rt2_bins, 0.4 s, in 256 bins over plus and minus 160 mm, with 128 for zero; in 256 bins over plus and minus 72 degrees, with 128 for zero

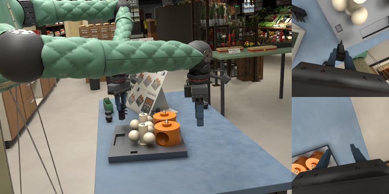R 908 -241 1017, 0 0 -100, 2 -100 0, 62. L 561 138 943, 0 0 -100, -53 -85 0, 23. Base. Camera 870 -1137 1354, -14 95 -27, 99 12 -8

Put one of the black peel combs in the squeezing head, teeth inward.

0 128 128 128 128 128 128 111 166 117 134 128 128 63 255 128 128 128
